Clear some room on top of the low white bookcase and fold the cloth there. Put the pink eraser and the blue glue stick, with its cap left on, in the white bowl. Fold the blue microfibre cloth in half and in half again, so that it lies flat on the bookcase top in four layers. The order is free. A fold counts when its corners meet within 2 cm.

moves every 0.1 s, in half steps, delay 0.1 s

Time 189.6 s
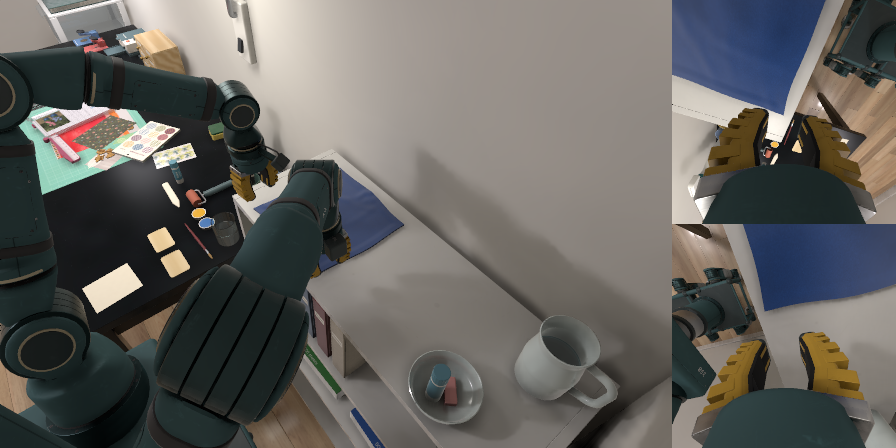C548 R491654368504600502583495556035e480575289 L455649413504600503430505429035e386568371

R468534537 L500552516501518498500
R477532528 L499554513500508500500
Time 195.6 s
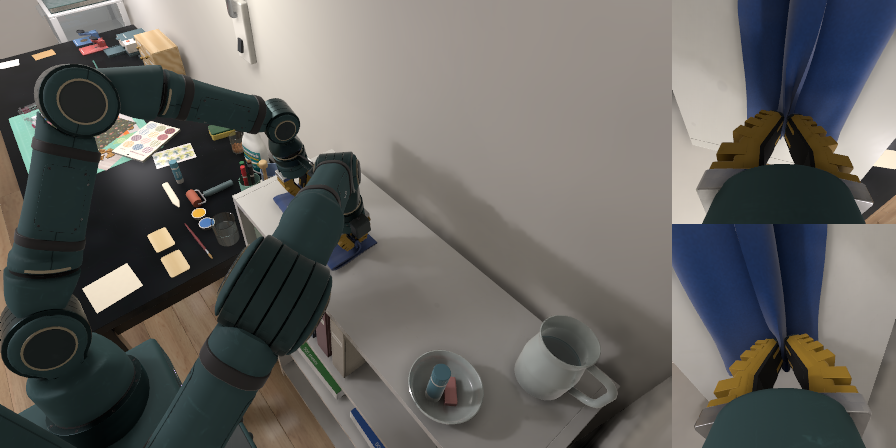C548 R505665391514599510580483558002e484589307 L475665430514599510420517442002e404580384

R503498502500500500540 L503500502500500500540
R506500506 L505500503
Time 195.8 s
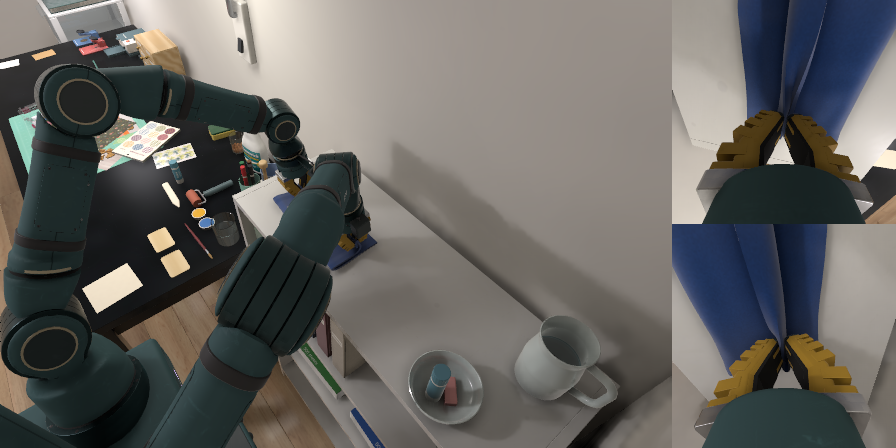C548 R505665391514599510580483558002e484589307 L475665430514599510420517442002e404580384

L505500503
R502502501
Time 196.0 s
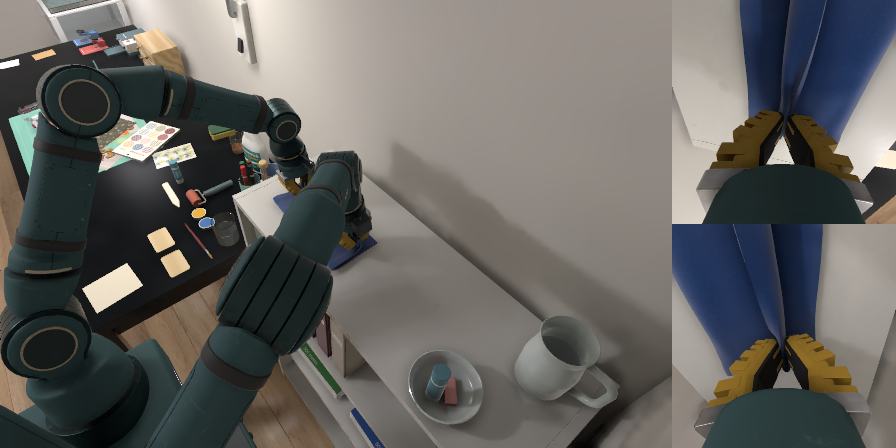C548 R506665391514599510580483558002e484589308 L476665430514599510420517442002e405580384

hold
hold
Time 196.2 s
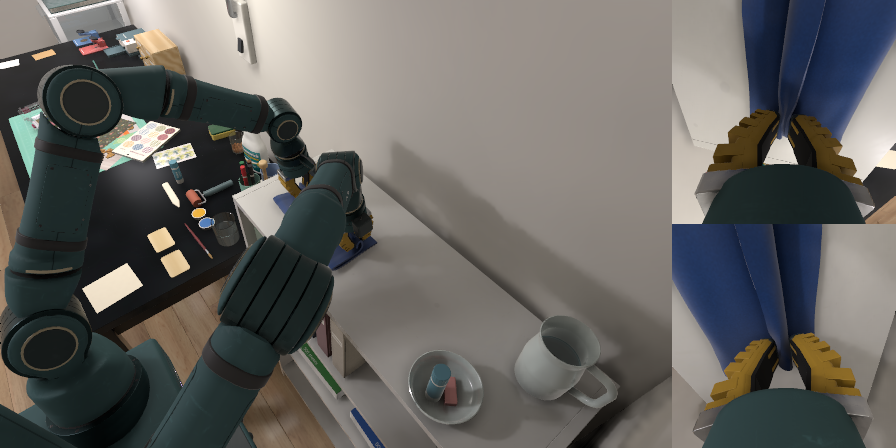C548 R506665391514599510580483558025e484589308 L476665430514599510420517442022e405580384

hold
hold
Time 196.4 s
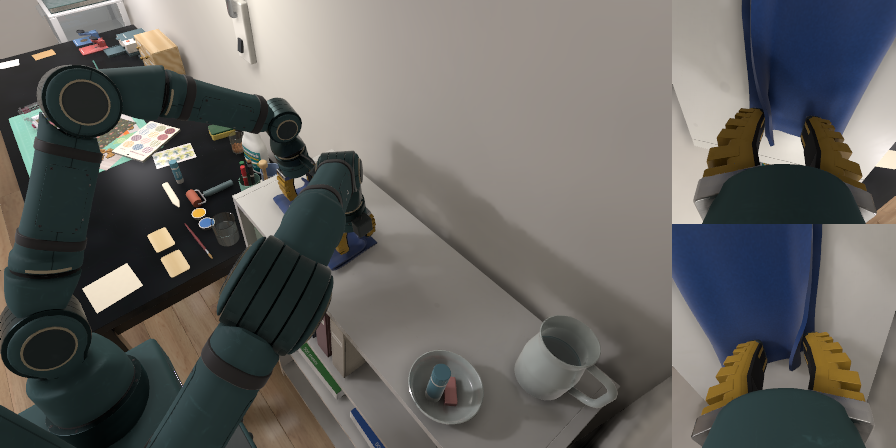C548 R506665391514599510580483558041e484589308 L476665430514599510420517442041e405580384

hold
hold
R498474499500502500500 L500506500496502507500
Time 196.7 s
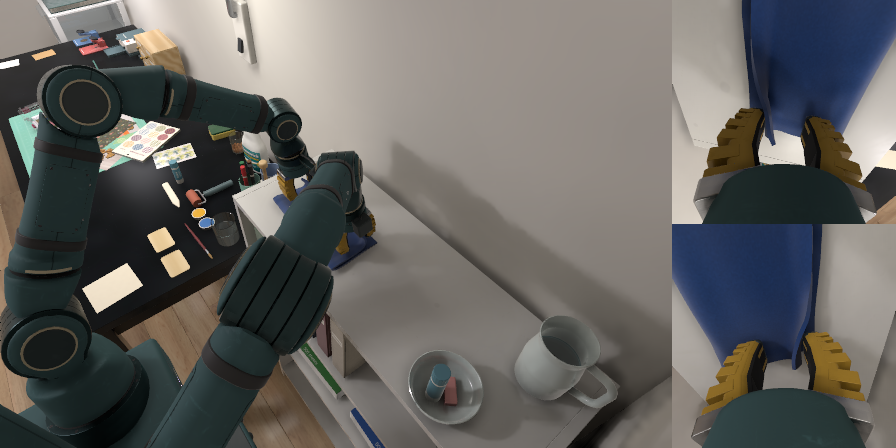C548 R506665391514599510580483558041e484589308 L476665430514599510420517442041e405580384

R499450493501506503540 L500514500490502513500
R504438468500514504540 L499520502485502519500
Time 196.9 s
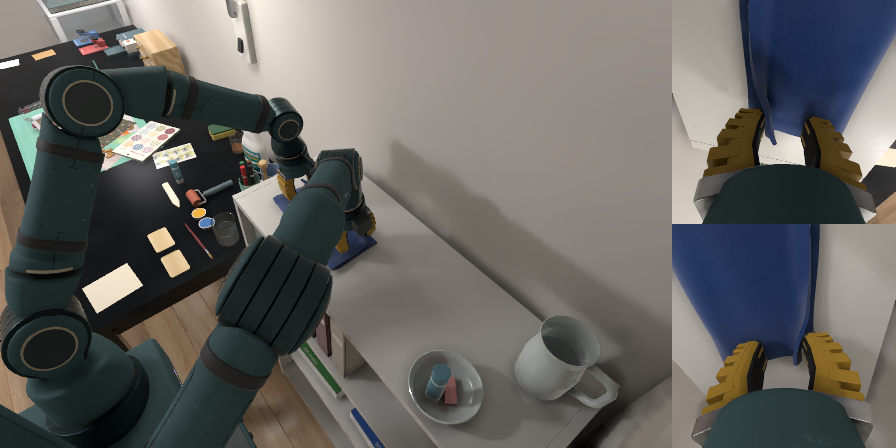C548 R506662391514599510580483557041e484589307 L476665430511599508419514442041e406581384

R508444436497522505540 L493520508487500520500
R512452408496528507540 L481514526491500516500
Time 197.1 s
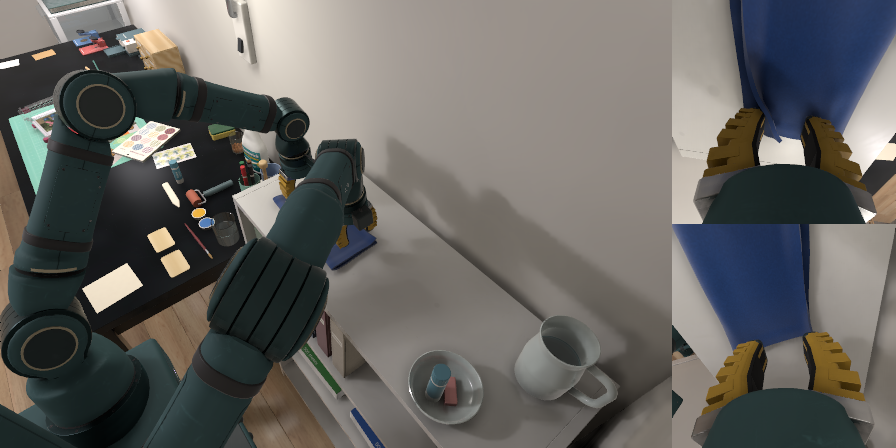C548 R506655387513599509583484553041e483586304 L476667430505600503419505442041e408583386

R511458394498532508540 L464506544496500507500
R512462390497534510526 L453504559499500502497
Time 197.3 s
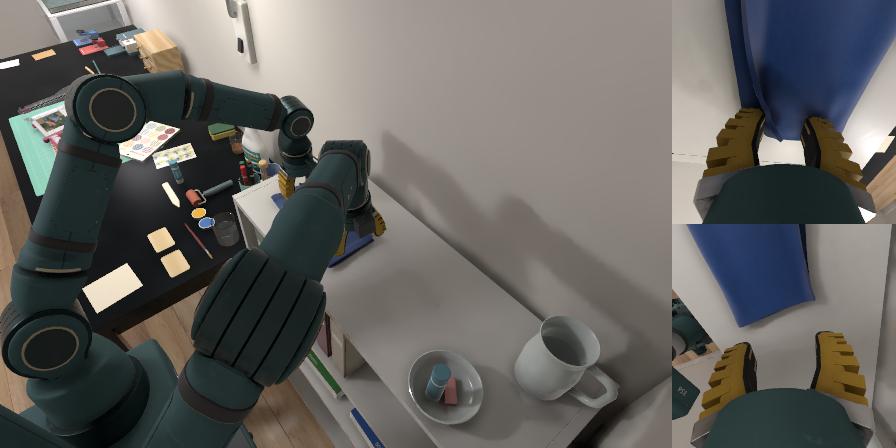C548 R507651377511599507589487544073e483581297 L474668433500600500419500442041e410586388

R513462390497532510500 L452504560
R516464390497532510500 L455504560
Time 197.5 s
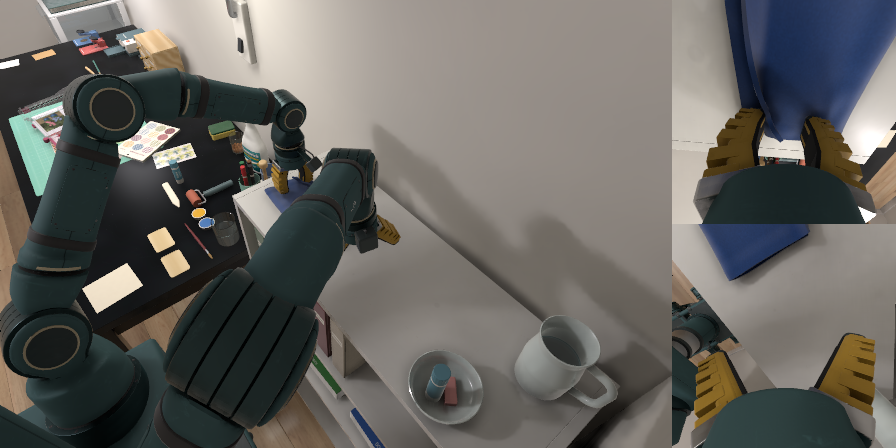C548 R508647366509599505594490533087e482576288 L469668439499600500419499442041e409587390

R514464389494532510500 L457504556
R513464390494534510500 L459504553
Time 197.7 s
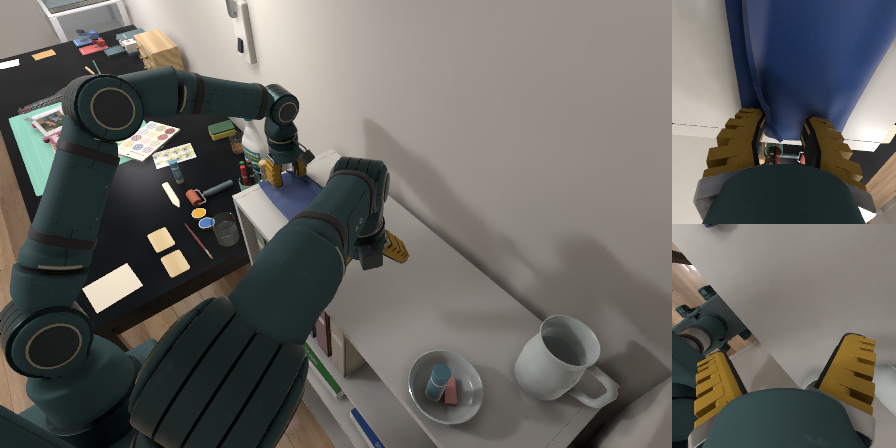C548 R510643354506600504597493522087e481572278 L465668445500600500419499442041e407588392

R512466401495530509500 L465504542
R511474419496524507500 L478504527
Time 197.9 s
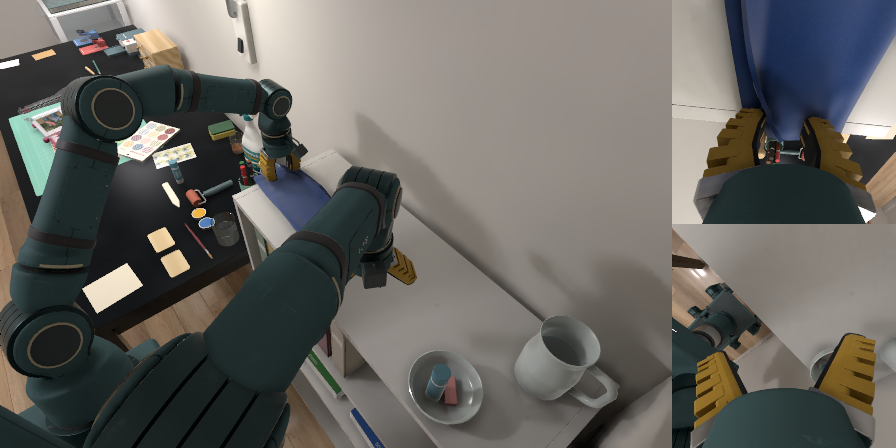C548 R511639343503600502599497511087e479569270 L461668450500600500419499442040e406589394

R507482442497516505500
R505492471498508503500
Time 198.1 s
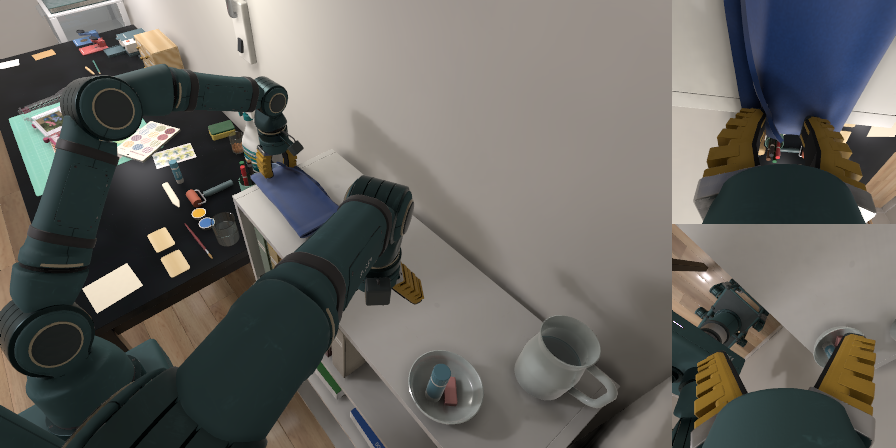C548 R512637336501600501600499503087e476567263 L459668452500600500419499442040e405590395

hold
R499500502
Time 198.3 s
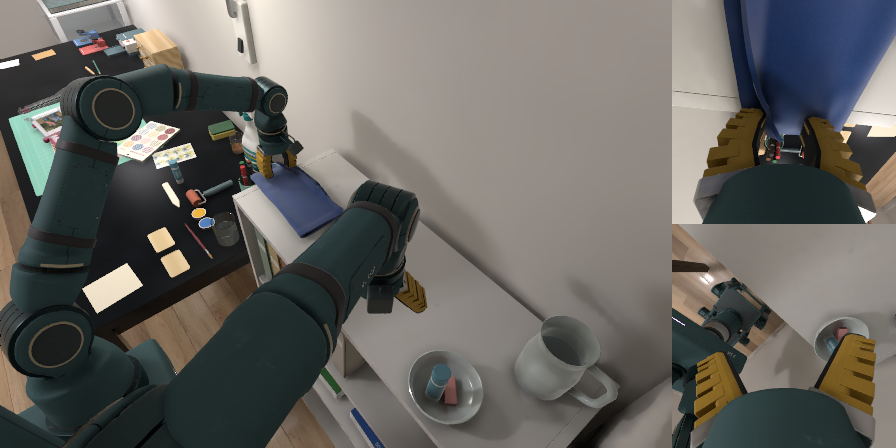C548 R512636333500600500600500501087e475566260 L459668452500600500419500442040e405590395

R499500502
L499500502
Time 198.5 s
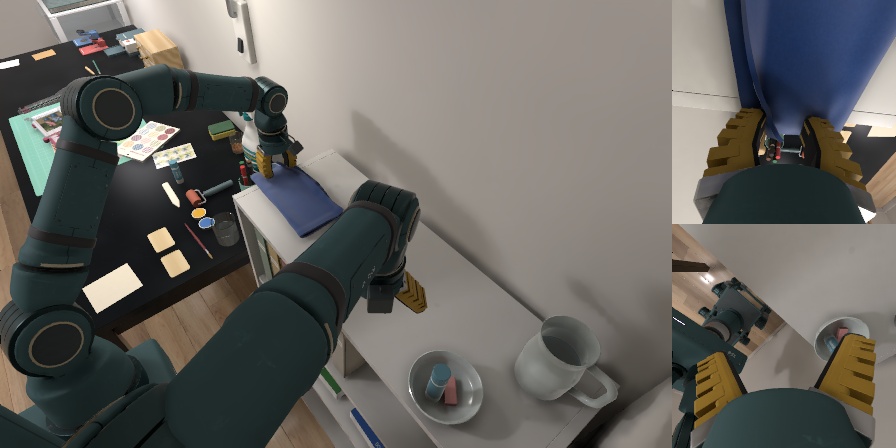C548 R512636333500600500600500501087e475566260 L459668452500600500419499442040e405590395

L501482503496494500500
L503462504489486499506
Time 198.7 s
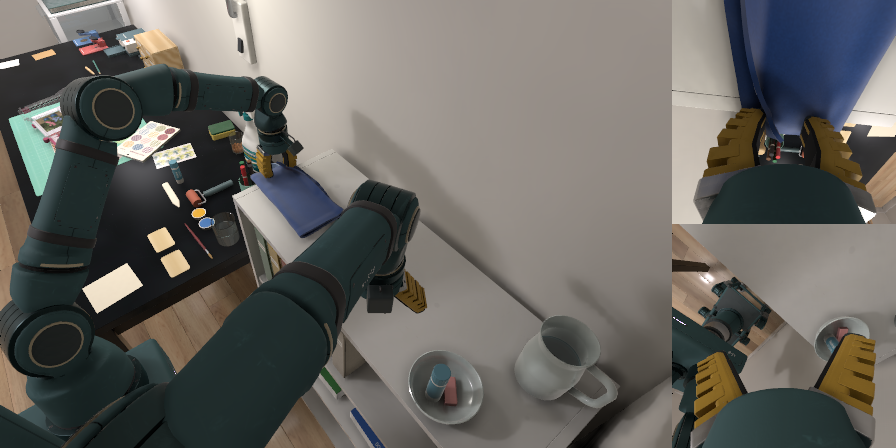C548 R512636333500600500600500501087e475566260 L459668452499600499419499442040e404590395

L499450506483480497500
L493448508479474500500
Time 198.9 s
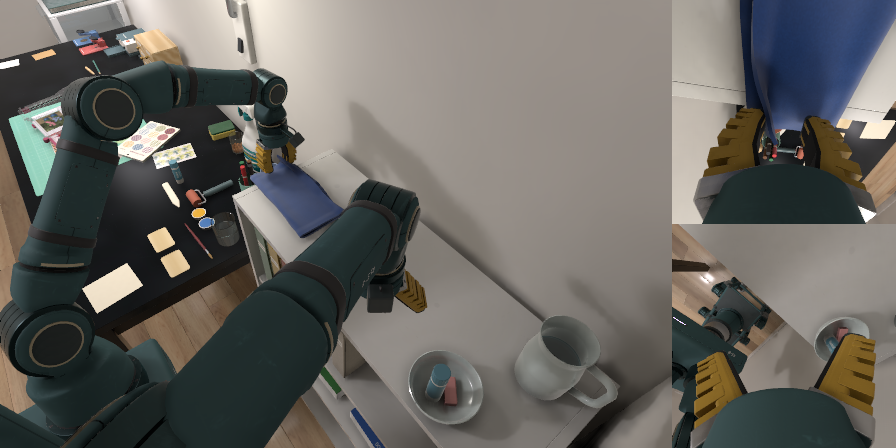C548 R512636333500600500600500501087e475566260 L459663452500600495422497437040e405590395

L491466509477470501500
L491482509477470501500
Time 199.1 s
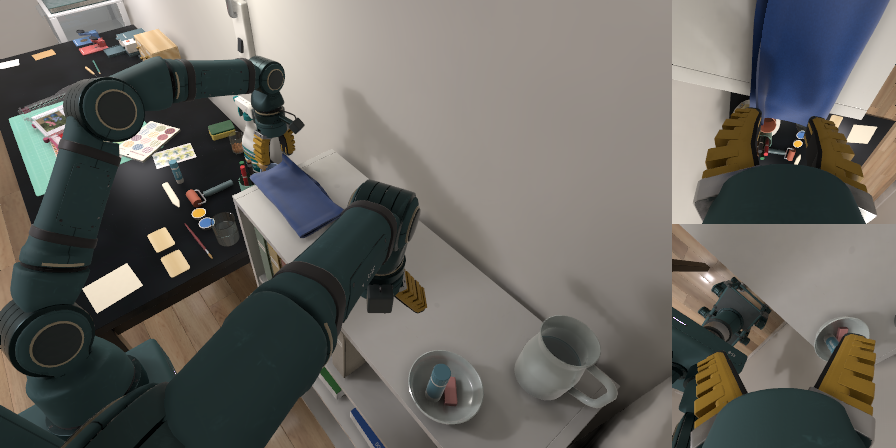C548 R512636333500600500600500501087e475566260 L458658453501599487429492430048e405591396

L488494509475470500500
L485494510475470500500
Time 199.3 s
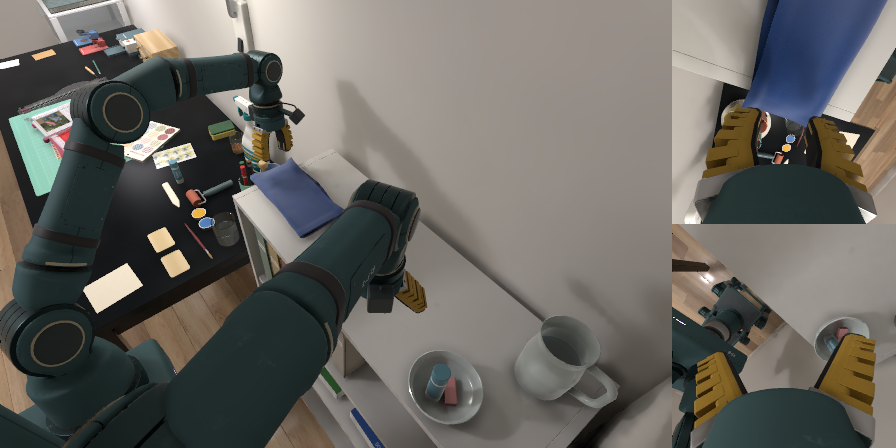C548 R512636333500600500600500501087e475566260 L457657454503598479437486424048e405594397

L482496511475468500500
L482496511475468500500
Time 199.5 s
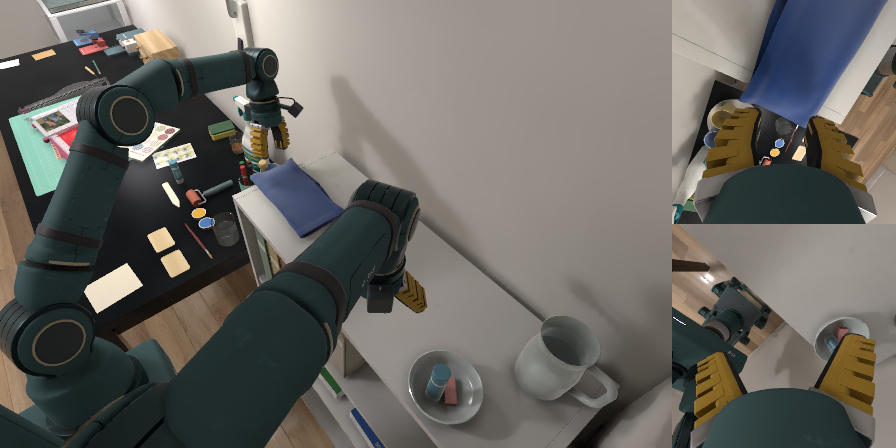C548 R512636333500600500600500501087e475566260 L456656455506596471445479419048e405597400

L482496511475468500500
L484496512478470499500
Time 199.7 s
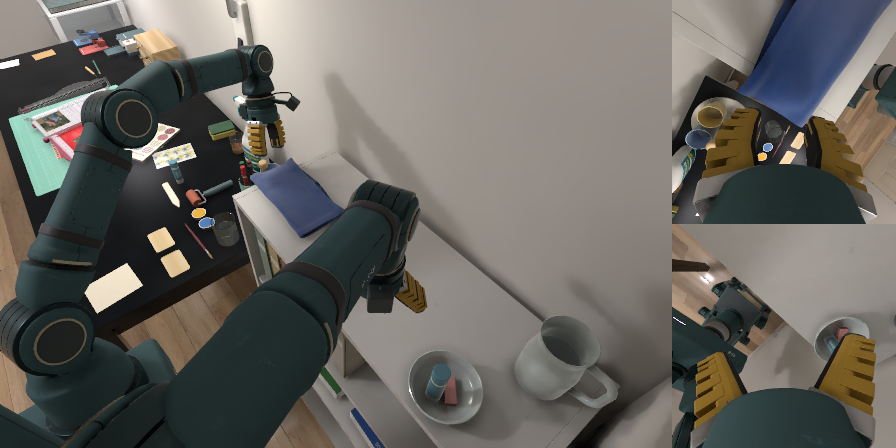C548 R512636333500600500600500501087e475566260 L454656456510593464455472415048e405600402

L485498510478470499500
L486500508475470500500
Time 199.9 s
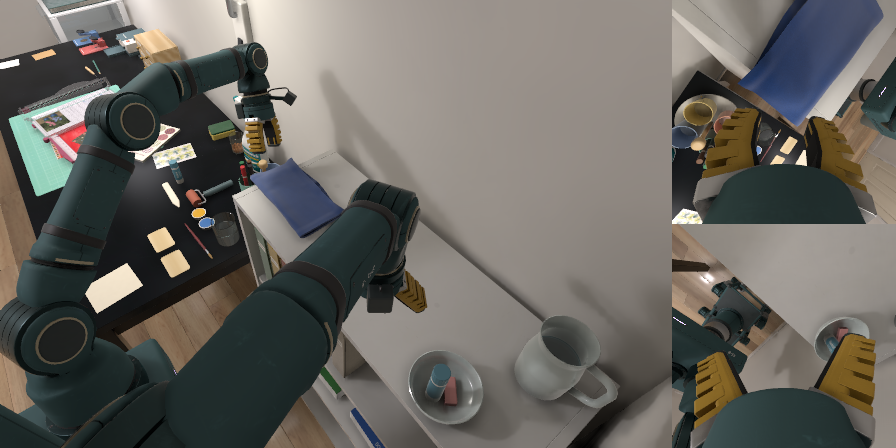C548 R512636333500600500600500501087e475566260 L452655457514590458464465413048e404603404

L489502508475470500500
L491504509475468500500
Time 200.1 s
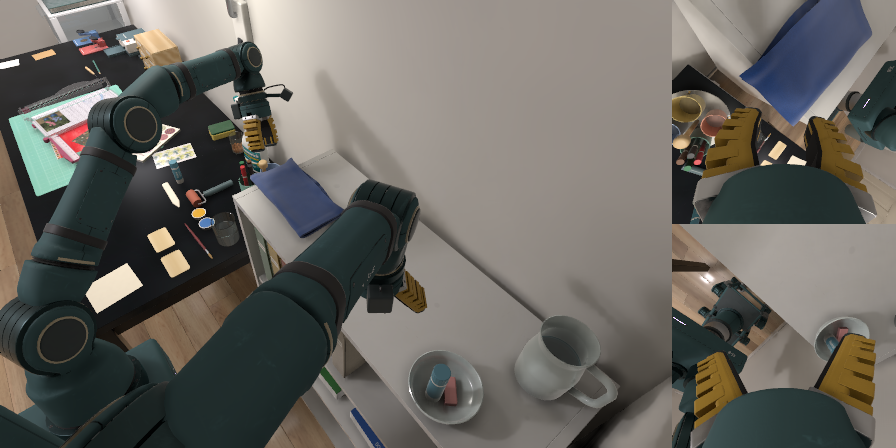C548 R512636333500600500600500501087e475566260 L451655458519586452473457414048e404606406

L491504509475468500500
L492506507475470500500
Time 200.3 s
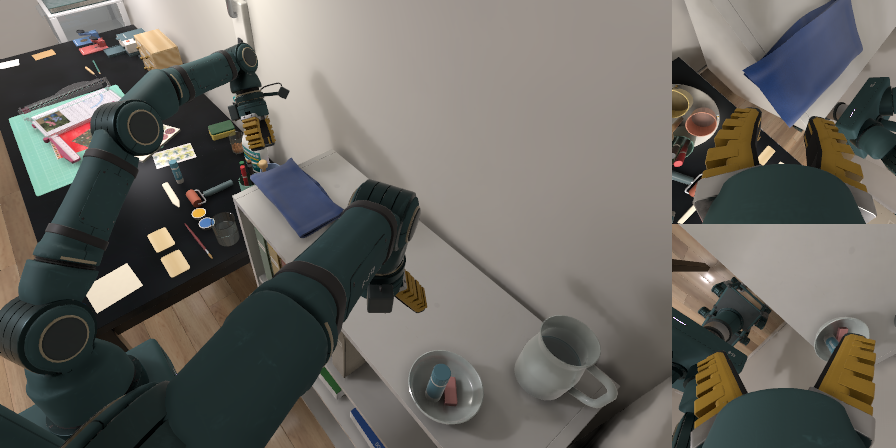C548 R512636333500600500600500501087e475566260 L450655459525581447483450415048e403609408

L493510505475470500500
L495514504476470498500
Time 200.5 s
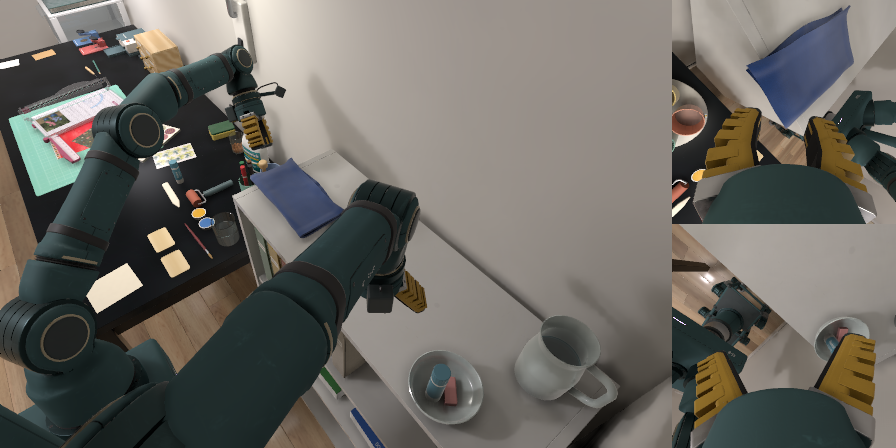C548 R512636333500600500600500501087e475566260 L449656460531576443492443418048e401612410

L496518503475468500500
L499520502475468500500
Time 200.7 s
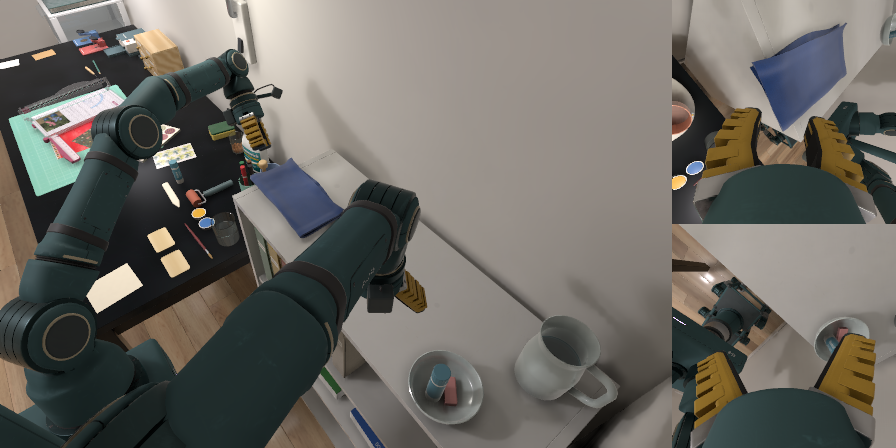C548 R512636333500600500600500501087e475566260 L449658460537571441500436423048e400614411

L503522502477470501500
L504524500478470499500
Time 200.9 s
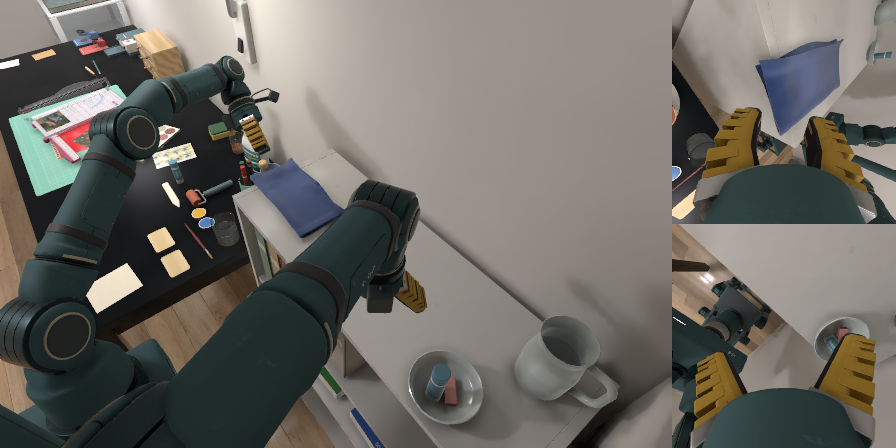C548 R512636333500600500600500501087e475566260 L449660460544566439509429430048e398615412

L504526500476468498500
L503524499476470498500
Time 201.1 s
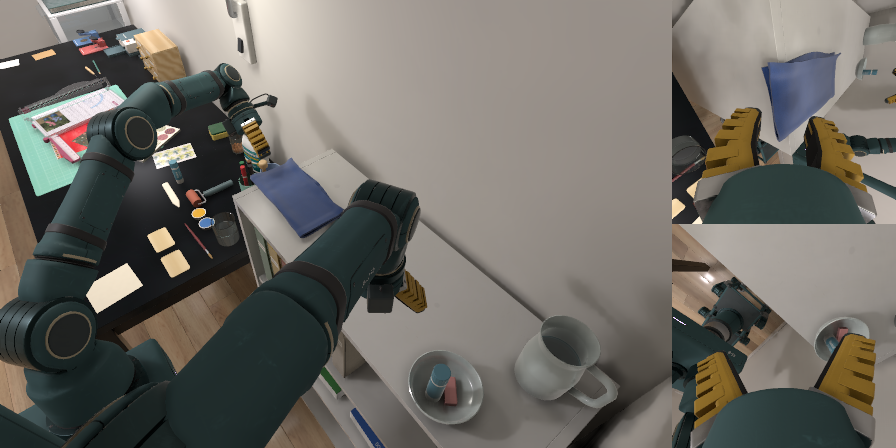C548 R512636333500600500600500501087e475566260 L449662460551561439516424437048e396616412

L504526500477470501500
L505524498479472500500
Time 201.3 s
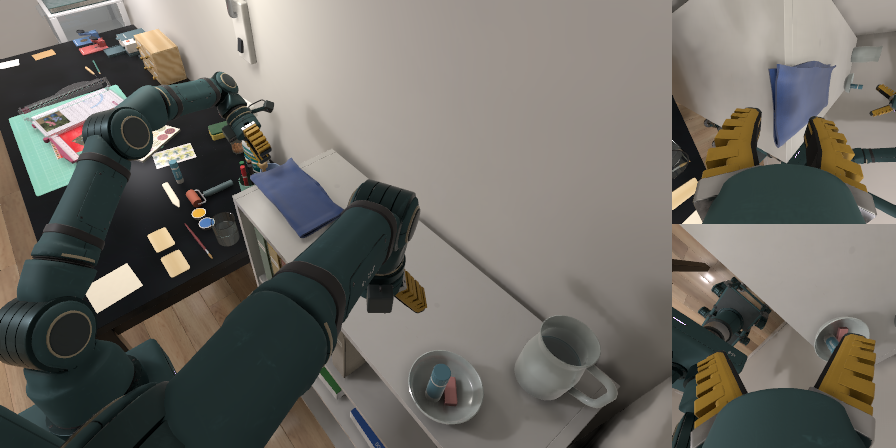C548 R512636333500600500600500501087e475566260 L450665460558555440522419446048e394616413

L504518500484478500500
L503512499488486500500
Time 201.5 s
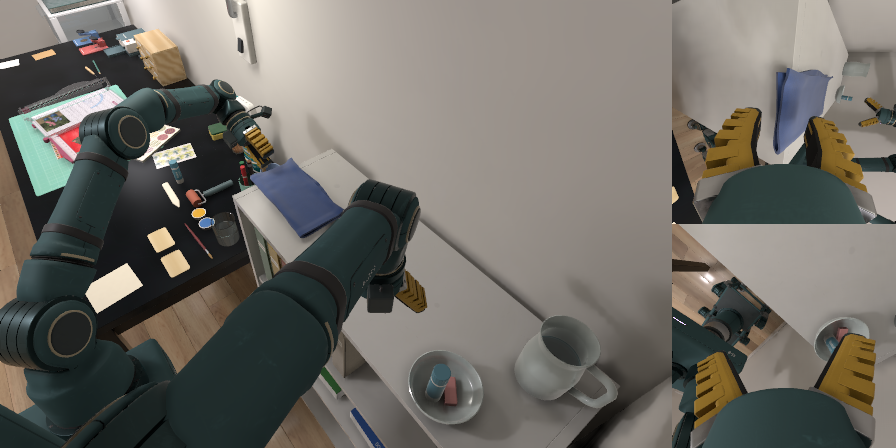C548 R512636333500600500600500501087e475566260 L450667460563551442527415455048e392616413

L502506501494492499500
L500504500
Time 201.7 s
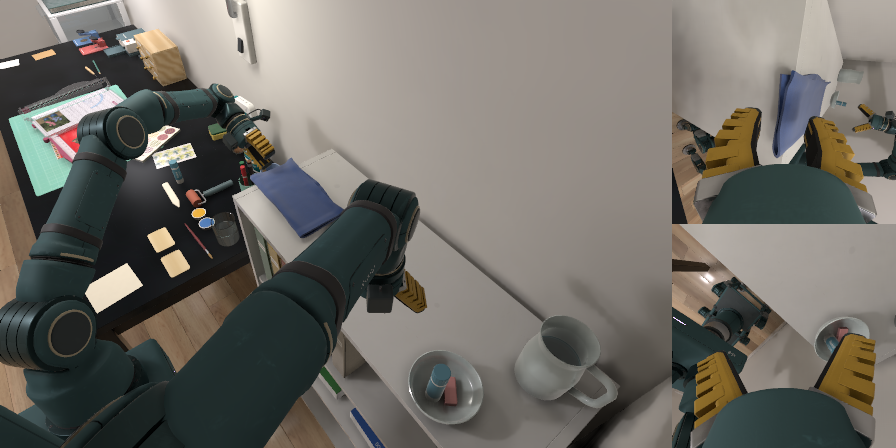C548 R512636333500600500600500501087e475566260 L451668460565549443529414459048e391616413

hold
hold
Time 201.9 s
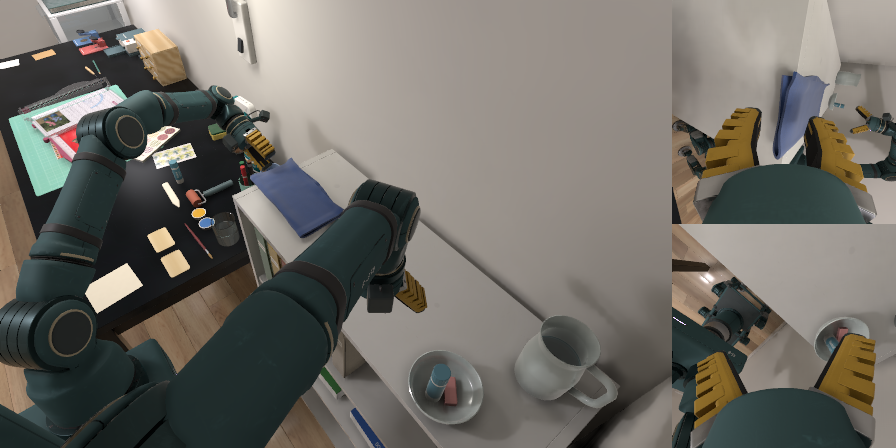C548 R512636333500600500600500501087e475566260 L451669460566548443529413460048e390616413

L511504485502498501500
L518508471502494501500
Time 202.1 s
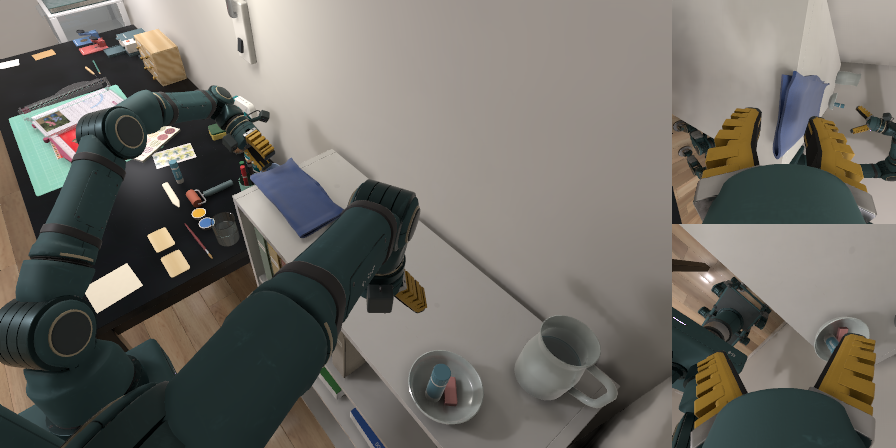C548 R512636333500600500600500501087e475566260 L451669460567549443529413460048e390616413

L523508463500492500500
L519508467500492500500
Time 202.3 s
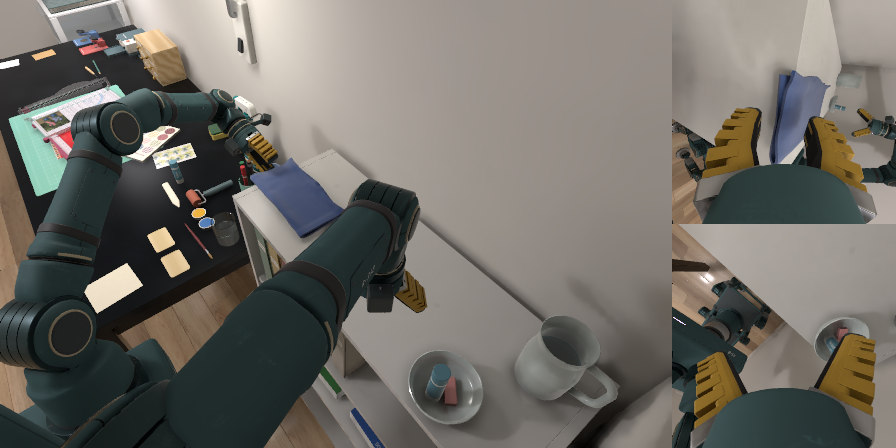C548 R512636333500600500600500501087e475566260 L453670457568549445530413460048e390613412

L513506482
hold
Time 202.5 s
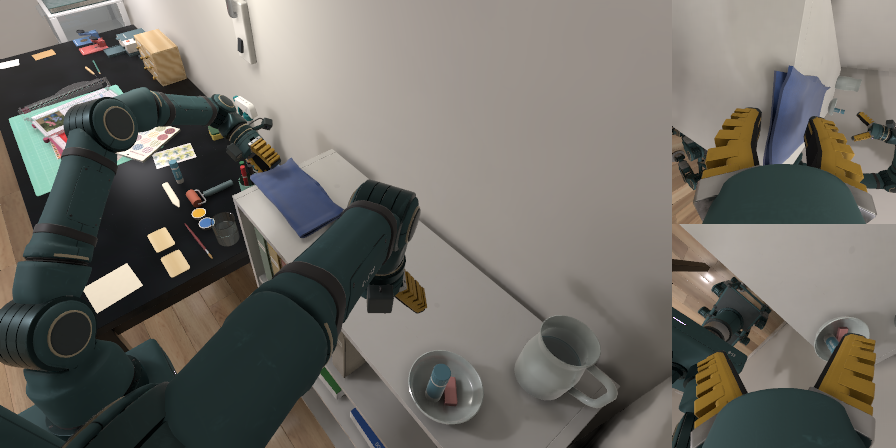C548 R512636333500600500600500501087e475566260 L455670453569549447531413461048e389610411

hold
L500500500500500500460
L500500500500500500460
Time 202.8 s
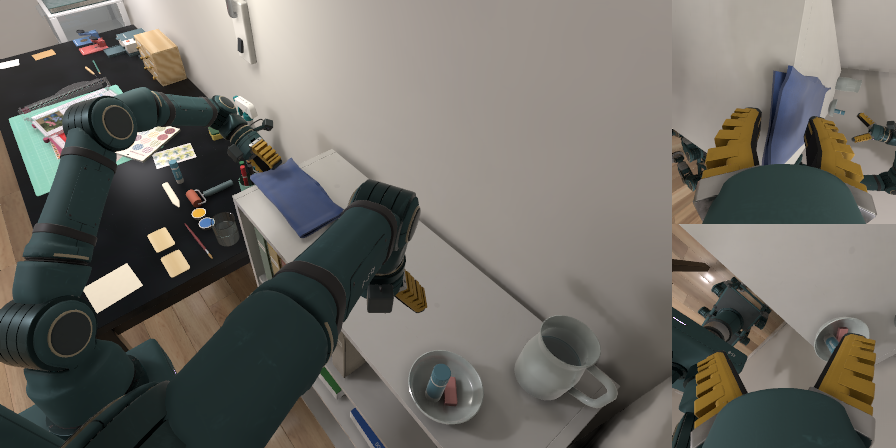C548 R512636333500600500600500501087e475566260 L455671453569549447531413461048e389609410

L500500500500500500460
L500500500500500500460
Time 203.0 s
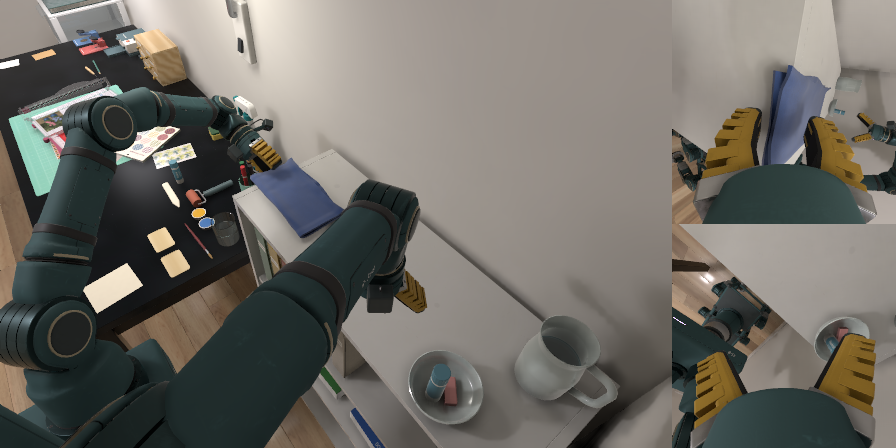C548 R512636333500600500600500501087e475566260 L455671453569549447531413461042e389609410

L500500500500500500481
hold
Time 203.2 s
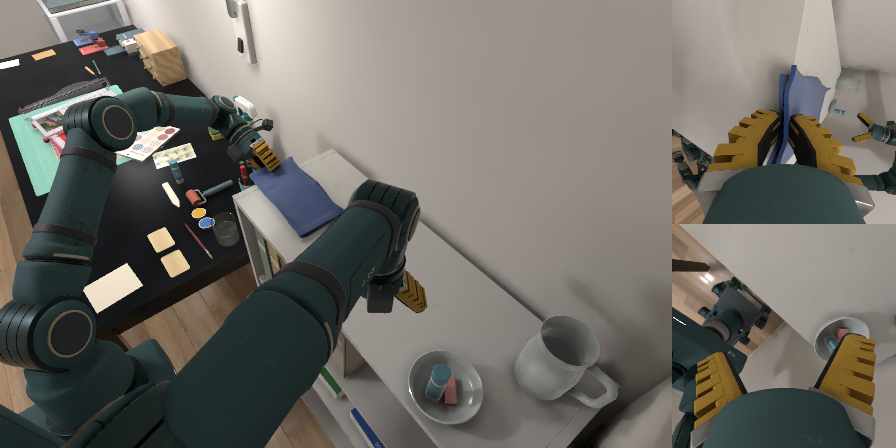C548 R512636333500600500600500501087e475566260 L455671453569549447531413461008e389609410

hold
hold
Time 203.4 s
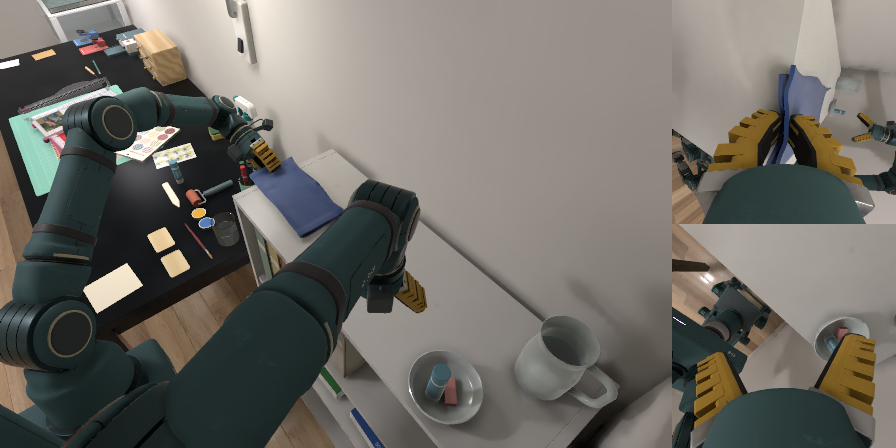C548 R512636333500600500600500501087e475566260 L455670453569549447531413461007e389609410

hold
hold
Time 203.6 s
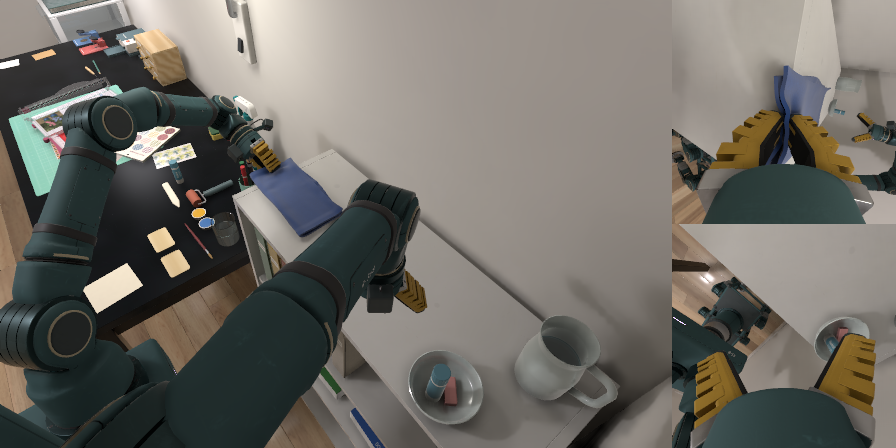C548 R512636333500600500600500501087e475566260 L455670453569549447531413461002e389609410

hold
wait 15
L503486495506500506500
